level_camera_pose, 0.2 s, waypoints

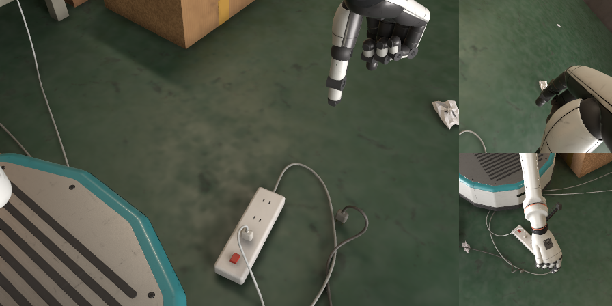R 206 490 577, 0 99 -13, 64 10 76, 74, tips 22 0 177, 22 130 178, 9 62 106, -14 57 94, -30 56 84. Camera 774, -1 77 64, 100 1 0
R552622394500599487564510576074t500500500i500500500m500500500r500500500l500500500

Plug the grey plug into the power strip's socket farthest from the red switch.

R550631390505596474565517574058t500512500i500488500
